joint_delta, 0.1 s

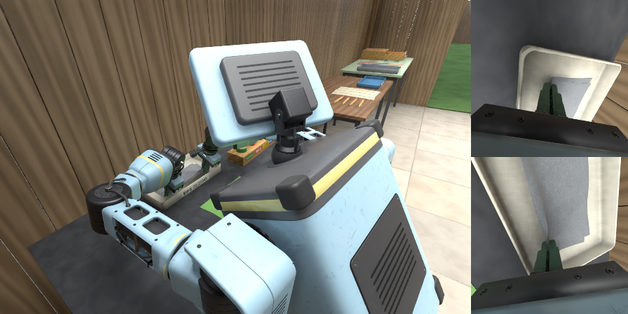R joints 118 27 -88 81 70 -74 -40, 668 -138 30, 36 5 -93, 93 9 37, 2. L joints 125 17 -99 81 -108 75 -16, 644 73 28, 37 4 -93, 92 10 37, 3. Torso joints 322. Base. Camera -115 407 646, 62 -60 -51, -70 -71 -3

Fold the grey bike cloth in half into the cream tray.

R498503498510499496506498 L497503499509501502506501 B500500500
